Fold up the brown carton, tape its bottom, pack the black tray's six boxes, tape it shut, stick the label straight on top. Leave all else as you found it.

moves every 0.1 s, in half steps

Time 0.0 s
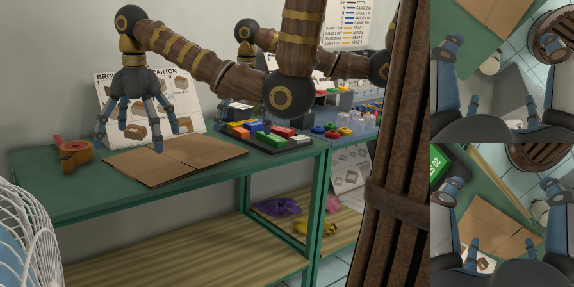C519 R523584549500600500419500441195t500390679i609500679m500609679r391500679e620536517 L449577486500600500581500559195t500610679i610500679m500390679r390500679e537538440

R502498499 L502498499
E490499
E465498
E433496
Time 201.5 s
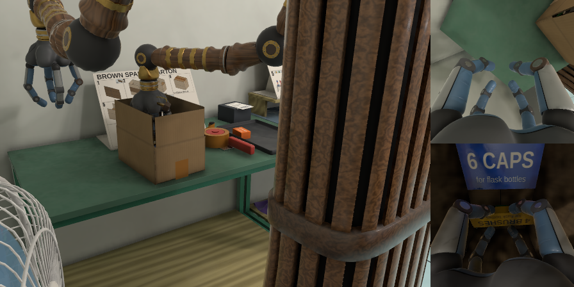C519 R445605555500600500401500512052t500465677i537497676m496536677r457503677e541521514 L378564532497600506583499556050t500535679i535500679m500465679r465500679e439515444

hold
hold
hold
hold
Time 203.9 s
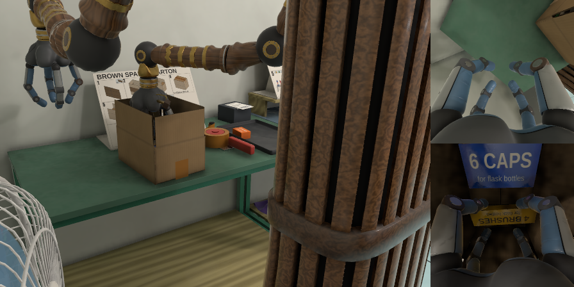C519 R445602555500600500401500512090t500445679i555499679m500555679r445500679e542521514 L378564532497600506583499556050t500535679i535500679m500465679r465500679e439515444

R503410500
R503386500
R503376500
R512380502500506500500
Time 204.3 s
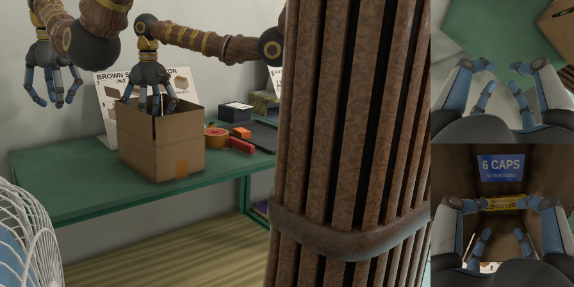C519 R445578555499600501401499512090t500445679i555500679m500555679r445500679e542521515 L378564532497600506583499556050t500535679i535500679m500465679r465500679e439515444

R525390507500514500500
R554418516502534504500
R588452528502556510500
R615480536504572511500
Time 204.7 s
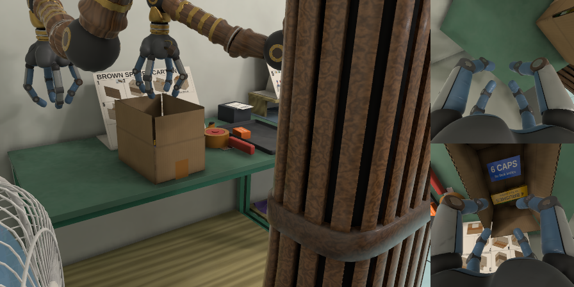C519 R456560559494600503407493537090t500445679i555500679m500555679r445500679e549525512 L377565532497600506583499556050t500535679i535500679m500465679r465500679e439515444

R627494541504580511500
R629506540501584511500
R630512543498586509500
R625520542496586505500
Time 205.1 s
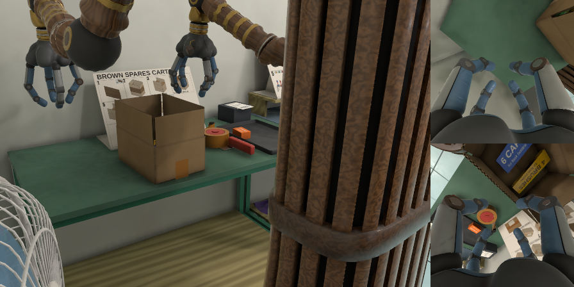C519 R484560568489599510448486585090t500445679i555500679m500555679r445500679e567531502 L378564532497600506583499556050t500535679i535500679m500465679r465500679e439515444

R623530542493586502500
R621538541491586498500
R621542541490586497500
R621542541490586497500
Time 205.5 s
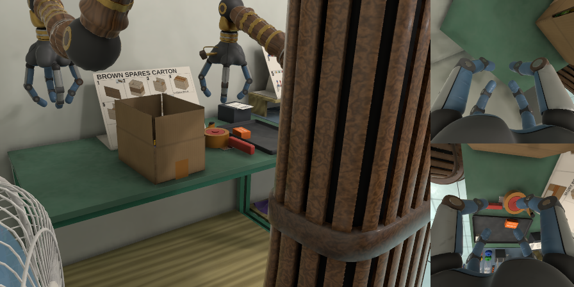C519 R511568578495600508513492599090t500445679i555500679m500555679r445500679e578533496 L378564532497600506583499556050t500535679i535500679m500465679r465500679e438515444

R621544541490586497500
R619544540490584497500
R619542540491582498500
R618544539494580498500
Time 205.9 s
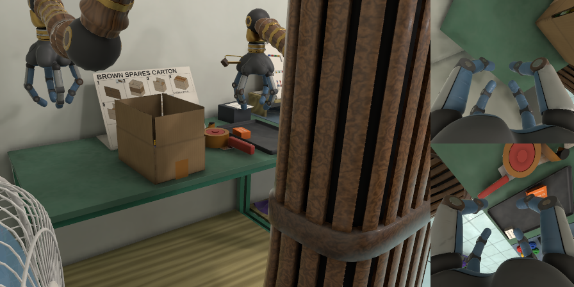C519 R534577586499600502565499576090t500445679i555500679m500555679r445500679e582533495 L378564532497600506583499556050t500535679i535500679m500465679r465500679e438515444

R618544539498574499500
R618544539500570500500
R619546537500570500500
R615546536501568498500
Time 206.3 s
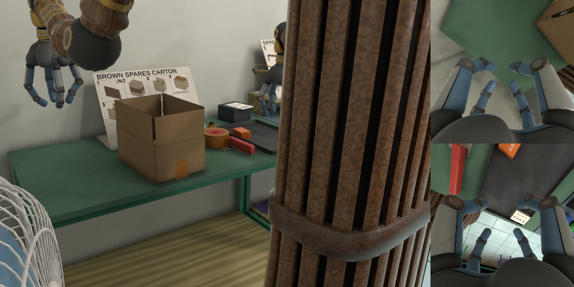C519 R564589596499600499598501520090t500445679i555500679m500555679r445500679e585533495 L378564532497600506583499556050t500535679i535500679m500465679r465500679e438515444

R608542536503564497500
R587532529503552497500
R559522519503536500500
R532512511503518500500
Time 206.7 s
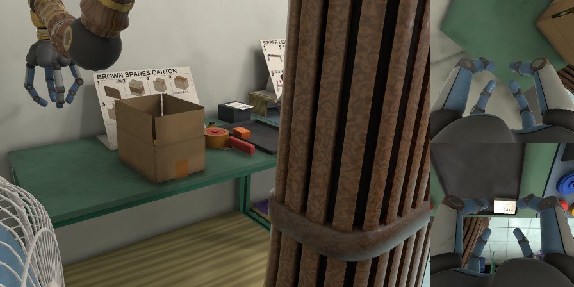C519 R583597602499600499598501480090t500445679i555500679m500555679r445500679e585533498 L378564533497600506583499556050t500535679i535500679m500465679r465500679e438515444

hold
R500496500503500497500
hold
R500498497
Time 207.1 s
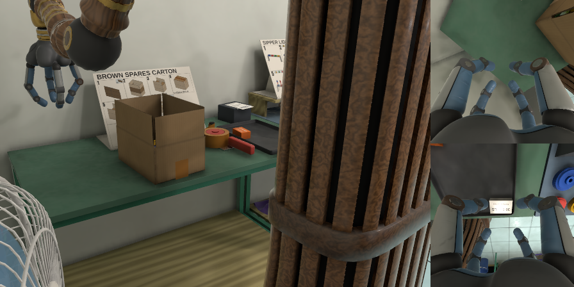C519 R585597603500600500597500477090t500445679i555500679m500555679r445500679e585533498 L378564532497600506583499556050t500535679i535500679m500465679r465500679e438515444

R500504497
R500514497
R500528497
R498542496
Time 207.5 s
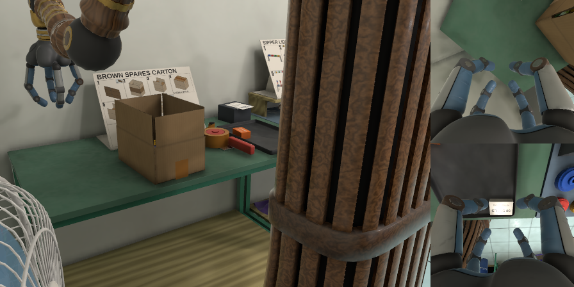C519 R584601603500600500597500477090t500445679i555500679m500555679r445500679e585533498 L378564533497600506583499556050t500535679i535500679m500465679r465500679e438515444

R497548497500502500500
R500548497
R500536497
R500522497502500501500
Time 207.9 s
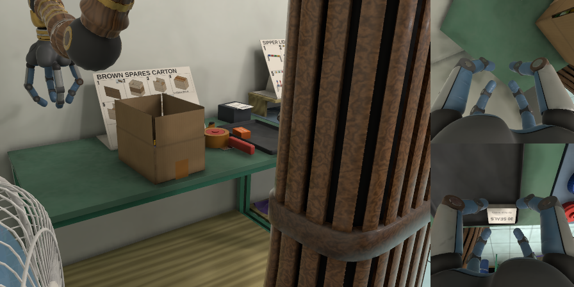C519 R584611602500600499597499476090t500445679i555500679m500555679r445500679e585533499 L378564533497600506583499556050t500535679i535500679m500465679r465500679e438515444

R501510498
hold
hold
Rt500501500i499500500
Rt500505500i495500500m500495500r504500500
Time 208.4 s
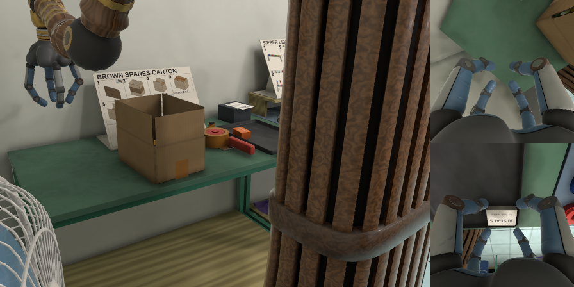C519 R584613602500600500597500476090t500445679i555500679m500555679r445500679e585533498 L378564532497600506583499556050t500535679i535500679m500465679r465500679e438515444

hold
Rt500505500i495500500r504500500
Rt500505500i495500500m500495500r504500500
Rt500505500i495500500m500495500r504500500
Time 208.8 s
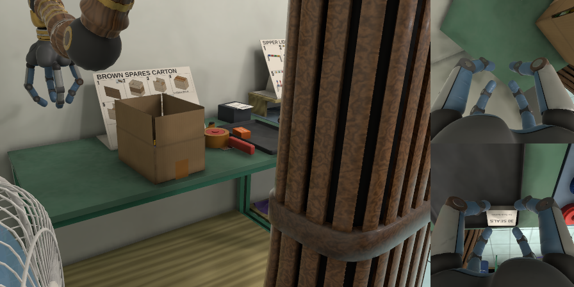C519 R584613602500600500597500476080t500451679i550500679m500550679r449500679e585533498 L378564533497600506583499556050t500535679i535500679m500465679r465500679e438515444

Rt500505500i495500500r504500500
Rt500505500i495500500m500495500r504500500
Rt500505500i495500500m500496500r504500500
Rt500505500i495500500m500496500r504500500
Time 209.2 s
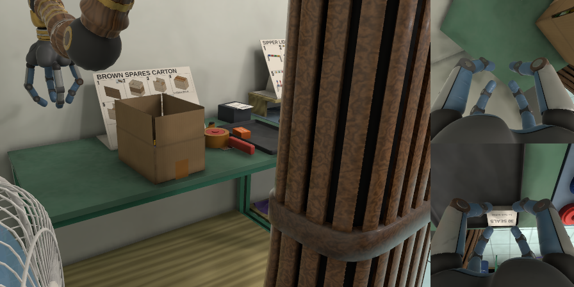C519 R584613602500600500597500476066t500458679i543500679m500544679r454500679e585533498 L378564533497600506583499556050t500535679i535500679m500465679r465500679e438515444

Rt500505500i495500500m500495500r504500500
Rt500499500i499500500m500500501r501500500
Rt500503499i495501498m500496499r504500499
Rt500505498i492501497m500493497r507499498
Ri493501497
Rt500505498i494501498m501493498r507499498
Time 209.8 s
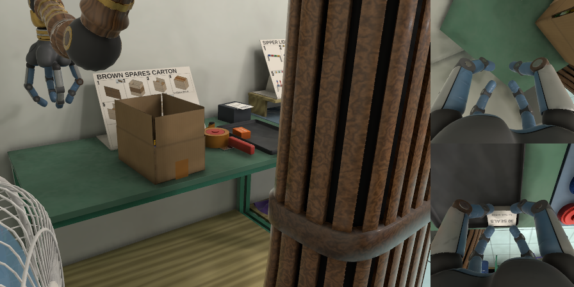C519 R584613602500600500597500476059t500462678i538499678m499540678r458501678e585533498 L378564532497600506583499556050t500535679i535500679m500465679r465500679e438515444

R500492497i494501498
R500478497t500504499i493501498m501493498r507499498
R497454497t500504499i492501498m501493498r507499498
R491432492t500505498i491502497m502492497r507499497
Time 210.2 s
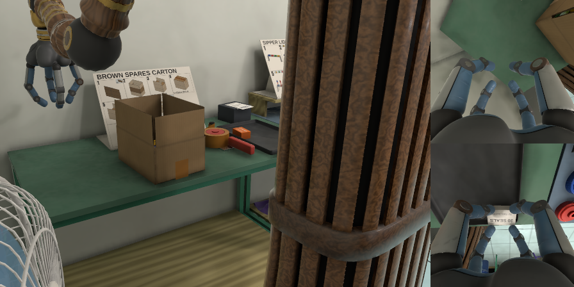C519 R584607602500600500597500476054t500464678i537498678m498538678r461501678e585533498 L378564533497600506583499556050t500535679i535500679m500465679r465500679e438515444

R469422480i491502497m502491497r508499497
R442424466500498500500
R421430454
R406434445497498500500
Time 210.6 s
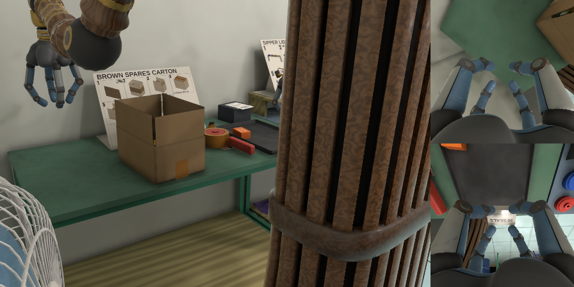C519 R574593597500600501597500477053t500465677i536497678m497537678r462502677e587534492 L378564533497600506583499556050t500535679i535500679m500465679r465500679e438515444

R397436443497496500500
R396438441
R396442441500498503500
R394444440503496505500
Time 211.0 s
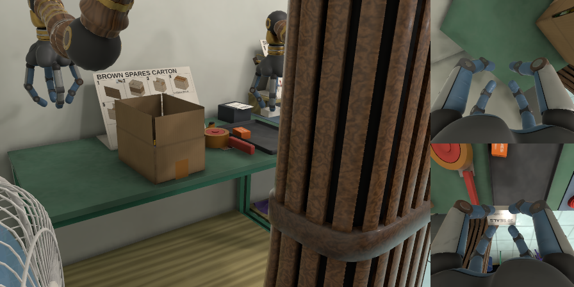C519 R549577583500600502598501479052t500465677i535497678m497537677r462502677e587534489 L378564532497600506583499556050t500535679i535500679m500465679r465500679e438515444

R393446439505496507500
R394448437507496511500
R392450436508496512500
R392450436510496513500
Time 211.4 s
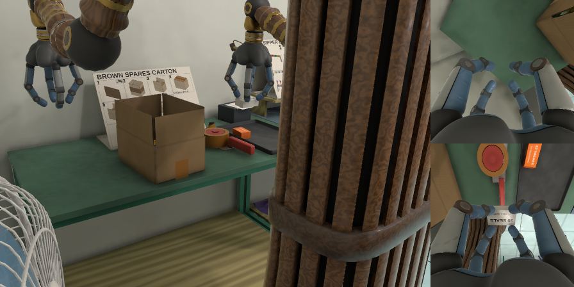C519 R525565570493599508598508482052t500465677i535497678m497537677r462503677e587534486 L378564532497600506583499556050t500535679i535500679m500465679r465500679e438515444

R393452439510496513500
R393454439508498512500
R391462438505496509500
R389472436502496507500
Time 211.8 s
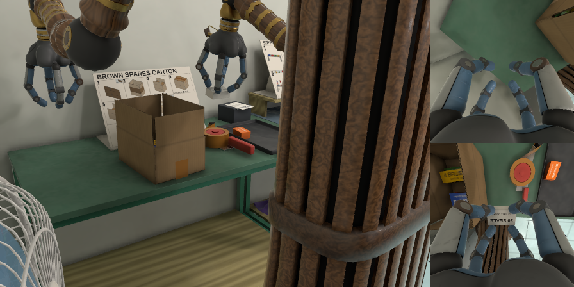C519 R500556557486598515598516486052t500465677i535497678m497537677r462503677e583534488 L378564532497600506583499556050t500535679i535500679m500465679r465500679e438515444

R387480437501496506500
R387484437498496506500
R391492438495496503500
R397498443494496501500
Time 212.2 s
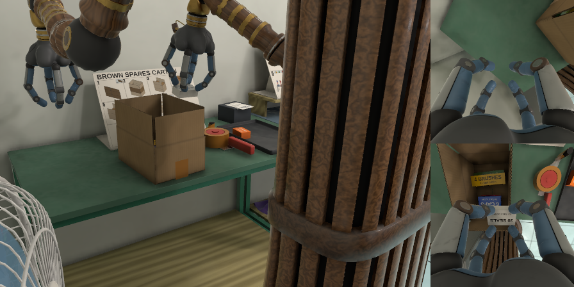C519 R474553543483598514598518488052t500465677i535497678m497537677r462503677e570532496 L378564532497600506583499556050t500535679i535500679m500465679r465500679e438515444

R420516456493496497500
R449544471489498488500
R474572487487498484500
R493594499487498484500
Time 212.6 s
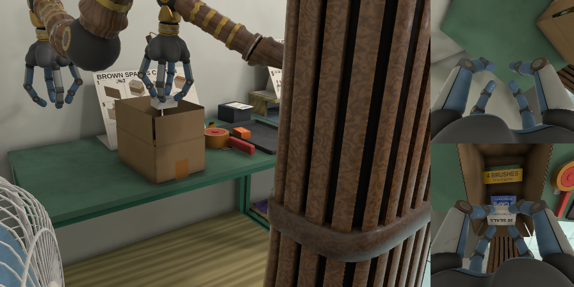C519 R461562535492599507599508489052t500465677i535497678m497537677r462503677e559530501 L377564532497600506583499556050t500535679i535500679m500465679r465500679e439515444

R503606503489500488500
R506608502493500492500
R504598501495500496500
R504580501
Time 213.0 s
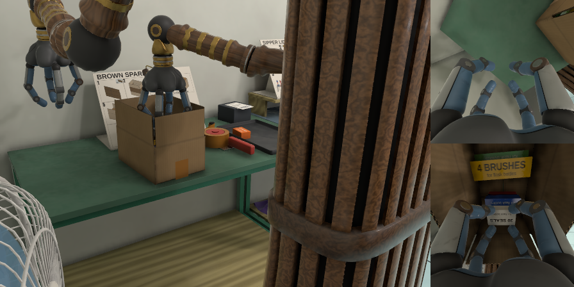C519 R460585535501600500599499489052t500465677i535497678m497537677r462503677e558529502 L378564532497600506583499556050t500535679i535500679m500465679r465500679e439515444

R506552502
R507528501
R506512502
hold
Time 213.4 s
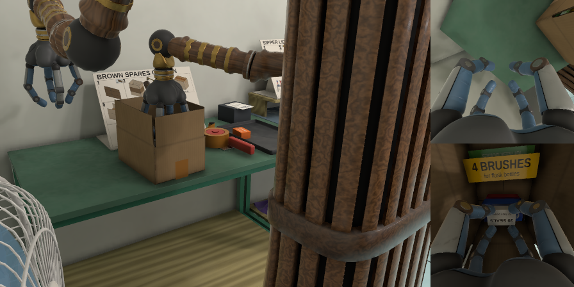C519 R460593535500600500599500488052t500465677i535496678m497537677r462503677e559530501 L378564532497600506583499556050t500535679i535500679m500465679r465500679e439515444

R504504501
hold
R503498500
hold
hold
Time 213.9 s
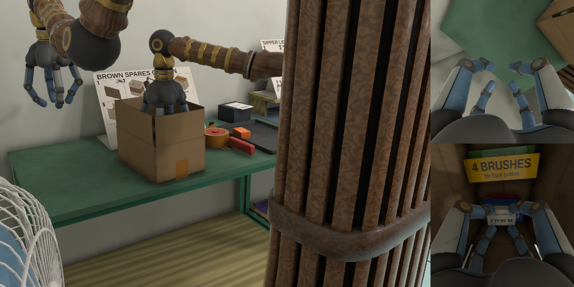C519 R460593535500600500599500488052t500465677i535496678m497537677r462503677e559530501 L378565532497600506583499556050t500535679i535500679m500465679r465500679e438515444

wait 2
Rt500503499i494504497m503495498r505497498
Rt500494501i504504500m503503500r497497500
Rt500484501i515504501m503514501r487497501
Rt500480502i520503502m503518502r483497502
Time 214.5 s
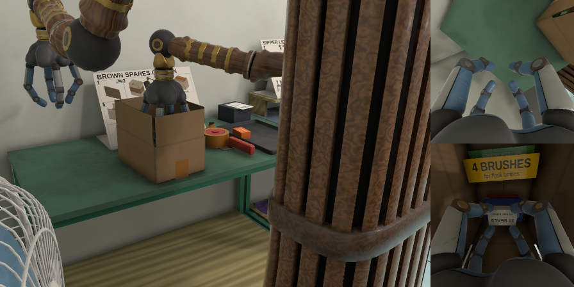C519 R460593535500600500599500488060t500460678i539499678m499540677r460501677e559530501 L378564532497600506583499556050t500535679i535500679m500465679r465500679e439515444

Rt500484501i517501501m501516501r485499502
Rt500493501
Rt500498500i503500500m500503500
hold
